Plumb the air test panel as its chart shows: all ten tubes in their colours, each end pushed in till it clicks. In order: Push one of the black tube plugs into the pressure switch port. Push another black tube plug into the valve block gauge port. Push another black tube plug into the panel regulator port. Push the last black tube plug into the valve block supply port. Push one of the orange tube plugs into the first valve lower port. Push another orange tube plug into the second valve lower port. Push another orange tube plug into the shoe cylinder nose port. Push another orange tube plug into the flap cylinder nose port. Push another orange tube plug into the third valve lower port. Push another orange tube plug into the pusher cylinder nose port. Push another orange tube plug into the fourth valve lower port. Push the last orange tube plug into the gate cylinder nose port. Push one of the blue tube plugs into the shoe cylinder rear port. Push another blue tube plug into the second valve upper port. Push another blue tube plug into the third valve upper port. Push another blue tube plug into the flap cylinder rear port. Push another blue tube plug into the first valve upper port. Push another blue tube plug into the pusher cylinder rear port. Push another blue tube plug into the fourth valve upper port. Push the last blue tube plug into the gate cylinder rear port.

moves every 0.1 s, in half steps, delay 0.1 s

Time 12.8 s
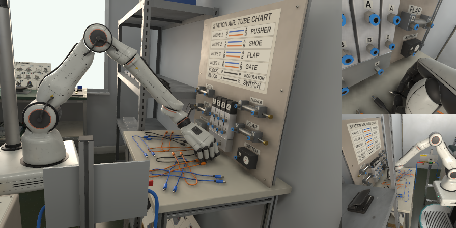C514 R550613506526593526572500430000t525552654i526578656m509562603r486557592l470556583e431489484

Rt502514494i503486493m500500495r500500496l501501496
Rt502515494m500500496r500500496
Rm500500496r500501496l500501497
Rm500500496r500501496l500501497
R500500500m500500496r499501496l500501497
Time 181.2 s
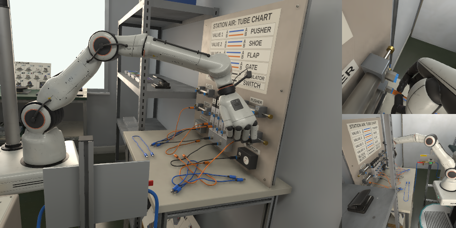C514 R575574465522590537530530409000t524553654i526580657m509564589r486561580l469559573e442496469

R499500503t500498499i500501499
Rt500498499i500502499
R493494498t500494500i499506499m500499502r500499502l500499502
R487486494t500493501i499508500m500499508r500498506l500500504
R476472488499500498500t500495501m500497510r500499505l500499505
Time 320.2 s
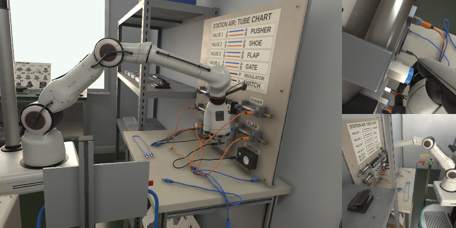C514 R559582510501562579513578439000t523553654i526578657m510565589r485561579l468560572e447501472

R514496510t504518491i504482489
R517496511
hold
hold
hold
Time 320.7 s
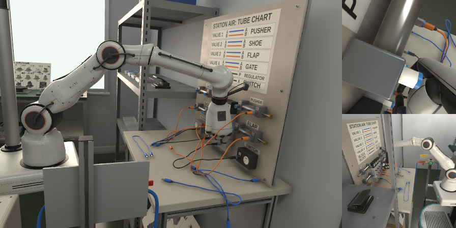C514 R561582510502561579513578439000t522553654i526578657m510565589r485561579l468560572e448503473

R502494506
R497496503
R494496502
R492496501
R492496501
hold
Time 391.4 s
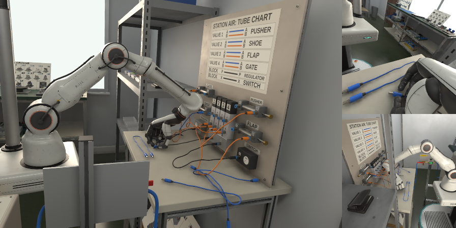C514 R489612526484596478419500558003t524549654i525585657m509561606r486558593l469556585e445503492

Rt500502500i501495500
Rt500502500i501495500
Rt500503500i500495500
Rt500504500i500498499
R499500498t500502499i500496498m500500499l501500499
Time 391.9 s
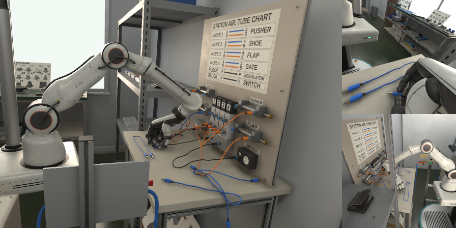C514 R489612526484596478419500558000t524551655i526579657m509561606r486558593l469556585e445503492

Rt501508496i502491495m500500496r500500497l501501497
Rt502513493i503486492m500499495r500500496l501501496
R497500499t502514493i503486492m500500495r500500496l501501496
R497502499t502515492i502486492m500500495r500500496l501501496
Rm500500496r500500496
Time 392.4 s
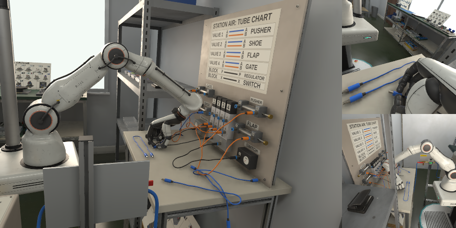C514 R489613526484596478419500558000t525552654i527577656m509561599r486558588l470557579e445503492

R499500498i502486493m500500496r500501496l500500497
Rt501515493m500500496r500501496l500500497
Rm500500496r499501496l500501497
Rm500500496r499501496l500501497
hold
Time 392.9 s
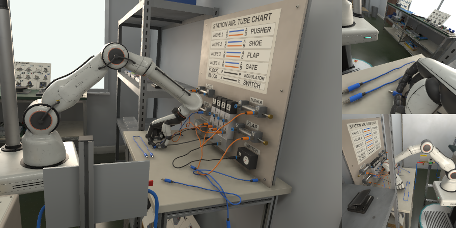C514 R490613526484596478419500558000t525552654i528577656m509561593r486558582l470558575e445503492

Rm500502498r500502498l500501498
hold
R497500499m500502498r500502499
R499492498
R499480496499502498500
R502468493495510498500
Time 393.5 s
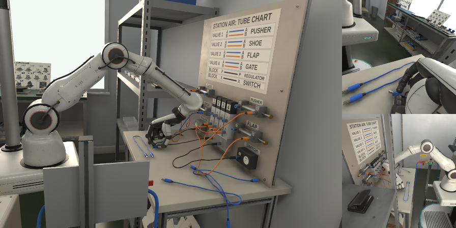C514 R490611526484596478419500559000t525552655i528577656m509564589r486561580l469559572e444502492

R502464489493518498500
R506466483491528499500
R507472480487536499500
R509476477485544499500
R510480475484548498500
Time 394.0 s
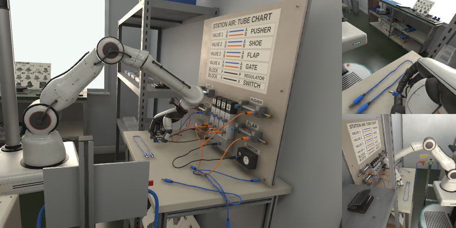C514 R491603522478593472439509579000t525552655i528577656m509564589r486561580l469559572e440498487

R512482474484550498500
R512484474485552499500
R512484476485552499500
R514482475485550499500
R517478476485552499500
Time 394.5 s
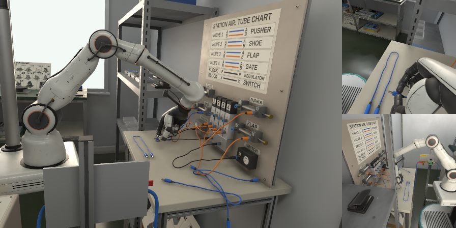C514 R494598515463589472483524596000t525552655i528577656m509564589r486561580l469559572e436493480

R519476476487552501500
R519474478487550501500
R520472480485552501500
R522470485485552501500
R524468491486550503500t502516492i501487493
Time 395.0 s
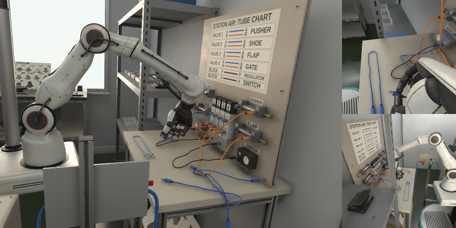C514 R499592511450584480526536590000t525552655i528577656m509564589r486561580l469559572e432490476

R526468496489550504500
R528470500491552504500
R527468505491552505500
R529470508492552507500
R532472511492554507500
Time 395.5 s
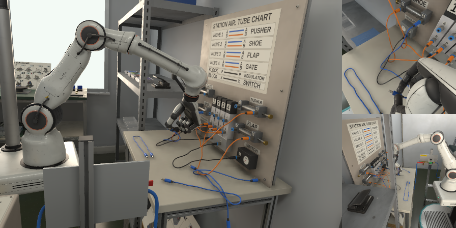C514 R507583512440580500562547562000t525553654i526577657m509564589r486561580l469559572e429488474

R535472512494552507500
R535474512496552506500
R534478511497552508500
R535480508495552508500
R535484508495552508500
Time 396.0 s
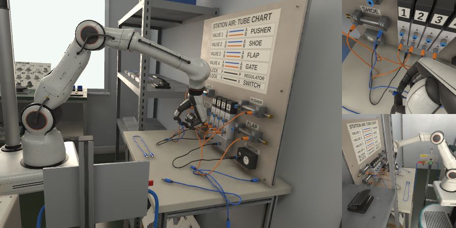C514 R518576517440575529580557517000t525553654i526577657m509564589r486561580l469559572e429488474

R533486509495552508500
R533486507494554507500
R530486506494554507500
R526486507494552507500
R523484509494552507500
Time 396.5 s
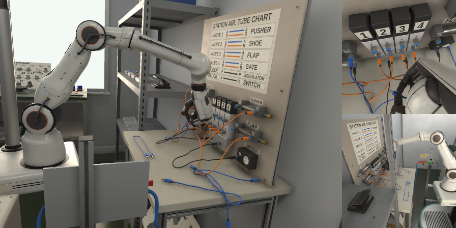C514 R528573520456573552573563474000t525553654i526577657m509564589r486561580l469559572e429487475

R521482509496552506500
R518480508498552505500
R518480508497552503500
R519478510497552503500
R519482510499550503500
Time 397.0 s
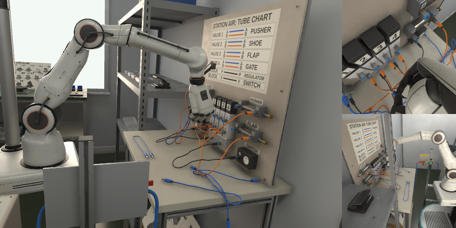C514 R535569523480573565550565443000t525553654i526577657m509564589r486561580l469559572e426486477

R523488509498544501500
R524494508500536500500
R526502512500528500500
R524508508500520500500
R520510507
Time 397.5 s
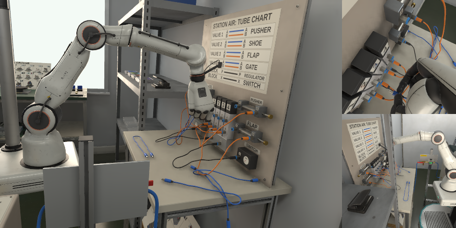C514 R543567526503574567526565428000t525553654i526577657m509564589r486561580l469559572e427487480

R512508504501502497500
R504502500
Rt501515492i503486492
hold
hold
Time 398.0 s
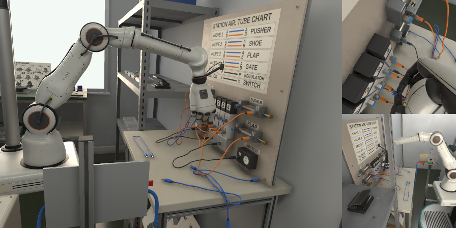C514 R546569527505573568525565428000t525553654i527577657m509564589r486561580l469559572e429488480

hold
hold
hold
R503498503499502503500t501517491i502484491
R506498504498502505500t501518490i502483490
R508500505498502505500t501520489i501482489
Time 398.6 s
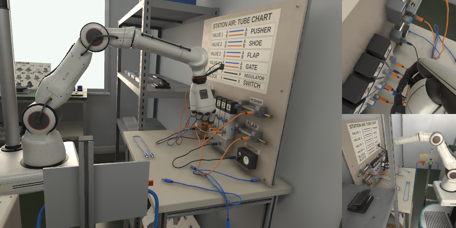C514 R547569527505574567524565427000t525553655i531577657m509564589r486561580l469559572e431490481

R508498505500502504500t501518490i497483490
R508496505500502504500t503519490
R508496503499502503500t504519489i502481489
Rt503516491i499485491r499501499
hold
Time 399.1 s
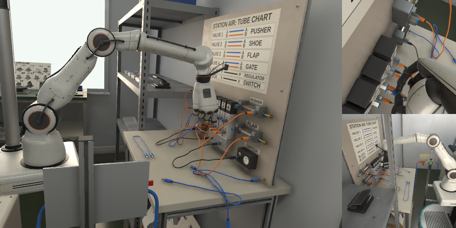C514 R549569529504575566520564426000t523553655i527577658m509564589r486561580l469559572e435493483

R497498499500500500500t504515492
Rt504511495i502490495m500501499r500501499l500501499
Rt504509495i502491495r500500499
R500498500
R502498499m500499501l501499500
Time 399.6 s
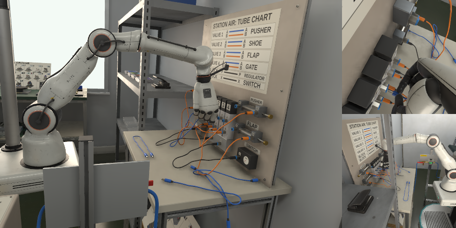C514 R549569529503575566520564426000t523553654i526577658m509565588r486562579l468560572e435493483

R504498499
R504496500
R504498500
R503500501
R502498499
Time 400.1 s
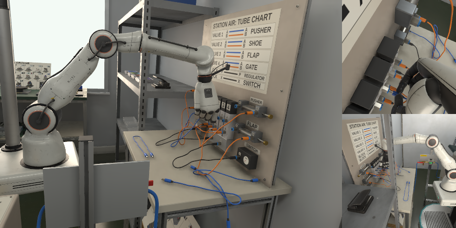C514 R550569529503575566520564426000t524553654i526577658m509564589r486561579l469559572e437494483

Rt503511495i502490495l501500501
Rt503513494i502488493r500500501
Rt503515493i502486492
Rt504516492i503485491
Rt504515493i503487492r500500499
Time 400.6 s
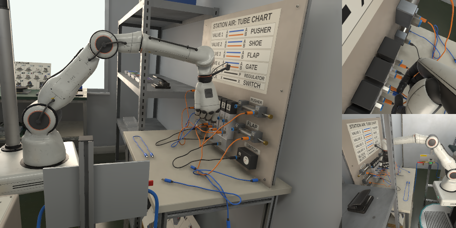C514 R551569529503575566520564426000t523553654i526577658m509564589r486561580l469559572e437494483

Rt503516492i501484491
Rt503517491i498482488
Rt504518490i499479486
hold
Rt506516491i502483489
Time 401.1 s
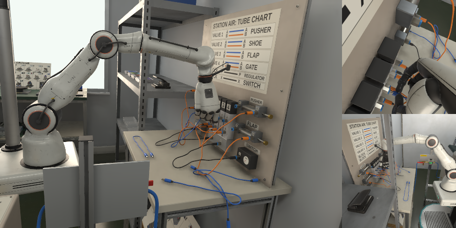C514 R551569529504575566520564426000t522554654i526578658m509564589r486561579l469559572e437494483

Rt506512494i502487492m500501499r499501499l500501499
R501498504t504509496i499489494
R507492506t504511495i497487492
R507498506t504511495i501489494
R508496505t504513493i502489493m500499501l501499500
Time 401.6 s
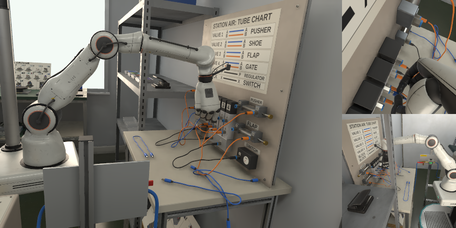C514 R552569530503575566519564426000t524552655i526578658m509565588r485562578l468560571e438495484

R508498505t504515492i503487492
R511498506t504516491i503485491l501499501
R514498508t504518490i503483490
R514498508t505520489i504481489
R511496506
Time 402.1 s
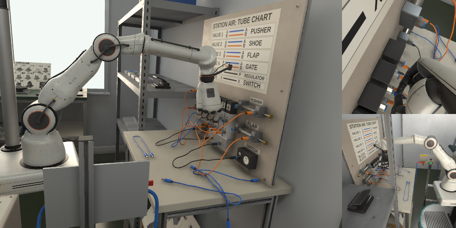C514 R553569530503575566519564426000t524554654i530578658m509564589r485562579l468559572e440497484

Rt504518490i500480487
R504498505
hold
hold
Rt503517491i503481489
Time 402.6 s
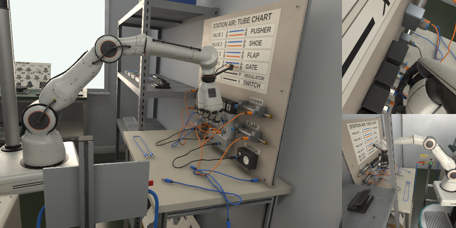C514 R555569531504575566519564426000t524554655i527578658m509564589r485562579l468559572e441497484

R499498503t501508496i501491495
R498498501t501500500i501500500l500500501
Rt501499500i501501500l500500501
Rt500498500i500502500l501500500
R498500501t500497500i500502500l501500500
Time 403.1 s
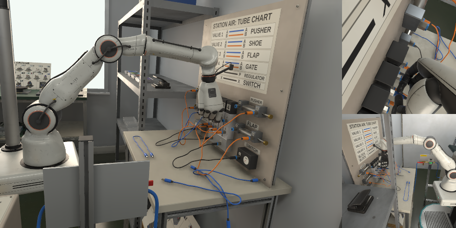C514 R555569531504575566520564426000t524553655i527580658m509564589r485562579l468559572e441497484

Rt500496500i500504500
R496500500t500496500i499507499m500498507r500497506l501497504
R490500497501502497500t501498500i499504499m500499508r500498505l501499504
R488500496502502493500i499501499m500500508r501497509l501498507
R486500497503502490500m500500509r500499506
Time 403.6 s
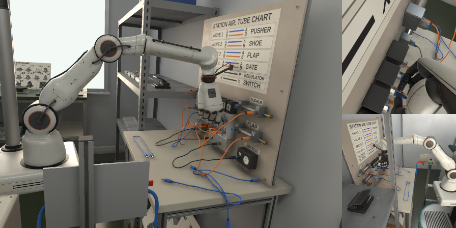C514 R554569531505575566520564426005t524548655i526586657m509562596r485559584l469557576e438495484

R486500497503502490500m500499508r500500505
R486502497503502490500m500500503r500500503l501500502
R486502497503504492500m500500502r500500503l501500502
Rr500500503l501500502
Rr500499502l500500502
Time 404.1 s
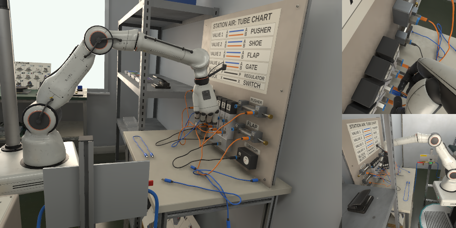C514 R551570530512572568524565428004t525548655i526586657m509562604r486558592l469556582e431490482

Rr500499502l500500502
Rl501499502
Rt500503500i500497500
Rt500505500i500495500
Ri500495500
Rt500499500i501495500
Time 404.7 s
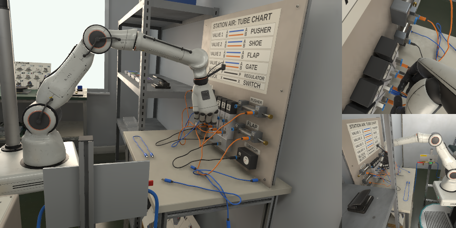C514 R551570530512572568523565427000t525551655i526582657m509562605r486557594l470555585e431490482

Rt500499499i500499499
Rt500503498i500497498m500500499r500500498l500500498
Rt501508496i501494496m500500495r500500496l501500496
Rt501509496i502492496r500500496
Rm500500495r500500496l501501496
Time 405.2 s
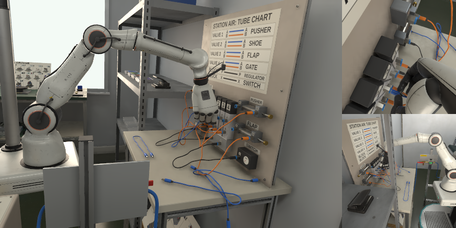C514 R551570530512572568523565427000t525552654i526580656m509562601r486557591l470555582e431490482

Rt501508497m500500496r500500496l501501496
Rm500500496r500500496
Rm500500496r500501496l500501497
Ri501492497m500500496r500501496l500501497
Rt501510496i501490496m500500496r500501496l500501497
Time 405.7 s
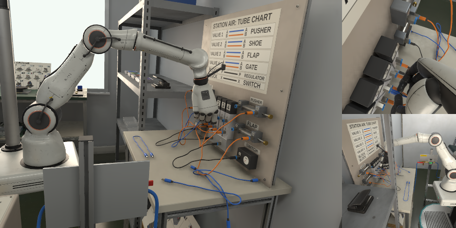C514 R551570530512572568523565427000t525553654i527580656m509562595r486557585l470557576e431490482

R500498500t502516493i503485492m500501497r499501497l500501498
Rt502518491i503483490m500501497r499502498l500501498
R501496502t502518491i502482489m500502498r499502498l500501498
R503494503r500502498l500501499
R504494505499498498500t502517491r500502498
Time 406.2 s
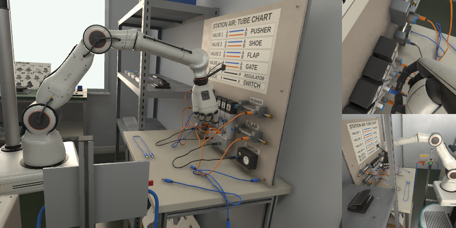C514 R551570530512572568523565427000t525554654i532579657m509563590r486559581l469559573e432490482

R504494505t503517491
R505494509
R508492510
R511492511
R513492512t505517492m500500499
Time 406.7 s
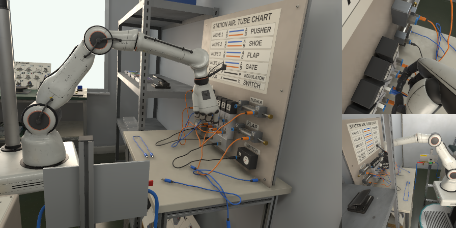C514 R552570531512572568522565427000t523555653i530579657m509564589r486561580l469559572e432491482

R513492512t504517491
R513494512
R513494512
R511494511
hold
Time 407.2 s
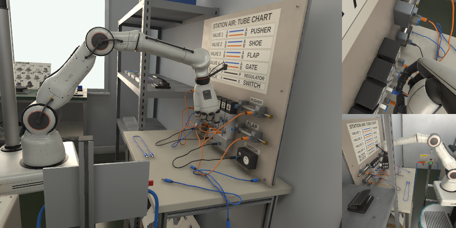C514 R553570531513572568522565427000t520556653i530580657m509564589r486561580l469559572e434492483

hold
R505496507
R500496504
R496496501
R494496500
R494496500
hold
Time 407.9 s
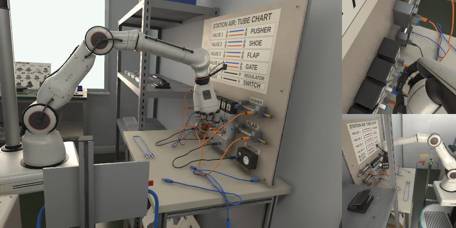C514 R553570531512572568523564427000t522555653i531580657m509564589r486561580l469559572e433491482

hold
R496496501t502508496i498489494
R498496501t499500500i500499500
Rt500499500i501501500
R499498503t500498500i501502500
Rt500498500i500502500
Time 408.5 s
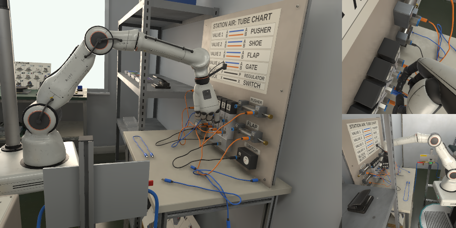C514 R553569531512572568524564427000t522554653i531582658m509564589r486561580l469559572e433491482

R500498500t500497500i500502500
R493494494t501492500i498508499m500498506r500500504l501498503
R486490486500498500500t502493501i496508499m500497510r500499506l501496505
R480482471499492498500t502495501i497504500m499499512r500495507l501498507
R478478459499484496500i497500500m499500509r500498507l500499505
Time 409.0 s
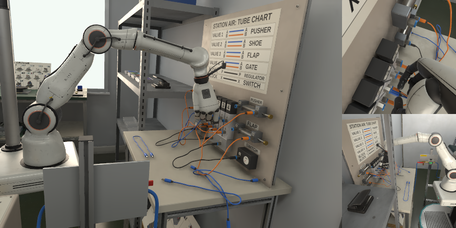C514 R551567528511572568526564428009t523546654i527590657m509561599r486559586l469556578e430489481

R481478451497474497500m500500506r500501505
R486482447496466495500t501499500m500500503r500501505l500500502
R492484445495460493500l501500502
R491486443495456491500l501500502
R491490442495454491500m500500501r500499501l501500502
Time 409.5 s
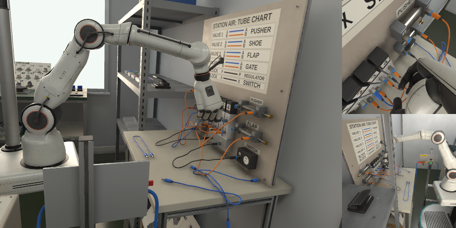C514 R547563514493575566552559439010t525544654i525590657m509562605r486558593l470556582e427486475

R487494443495454491500l500500502
R481498445495452491500
R474500448496452491500t500497501i499502500
R466506449496454491500t500495501i499504500l501500501
R459508449498454490500
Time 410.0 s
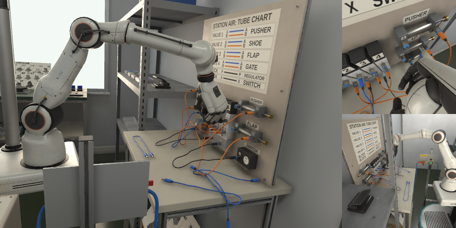C514 R540563498471578555579552467014t525542655i525592657m509562605r486557594l469556584e426485469

R452512454499454492500t500498500
R449516457499454492500
R446522461501454491500
R446526461502454493500
R450530459503456492500
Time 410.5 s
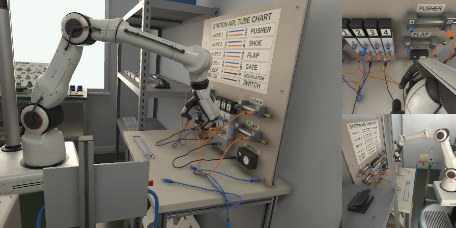C514 R526569486457581539590544506017t524540655i524594657m509562605r486557594l470556585e421483464

R459534460505456492500
R469536458505456492500
R476540454506456489500
R481540451506456489500
R483542451506456489500
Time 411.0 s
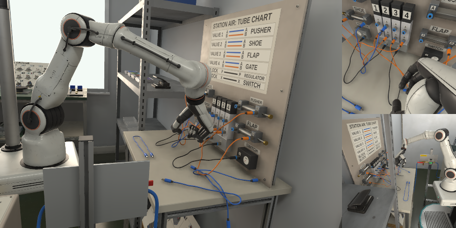C514 R518578474453584527584534541017t524540655i524594657m509562605r486557594l470556585e423485460

R487540449506454487500
R486538447507454485500
R482536447507452485500
R479534450507454485500
R480534452507452485500
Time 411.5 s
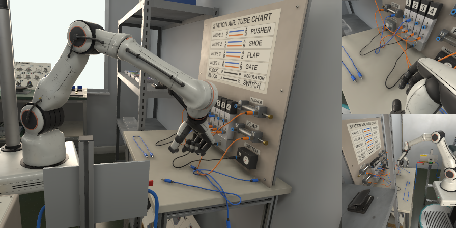C514 R514590458458590511558517579017t524540655i524594657m509562605r486557594l470556585e433491452

R478534453507452485500
R478538455509452484500
R479542457511456485500
R483546466510464488500
R487546477507474491500
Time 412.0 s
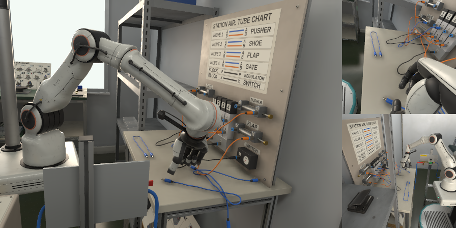C514 R509602446471595505522502597017t524540655i524594657m509562605r486557594l470556585e439498445

R491538488502486495500
R494528496499494498500
R497514499
hold
hold
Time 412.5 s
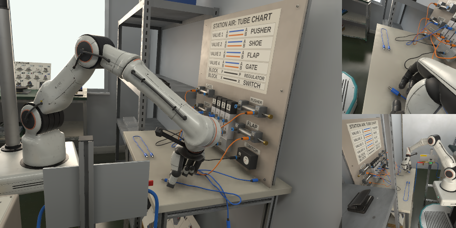C514 R508609444473596504516500599017t524540655i524594657m509562605r486557594l470556585e441501443

hold
hold
hold
R497498503
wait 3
R497498503t500502500i500499500
R494500507t500506498i500495498m500500499r500500499l500500499
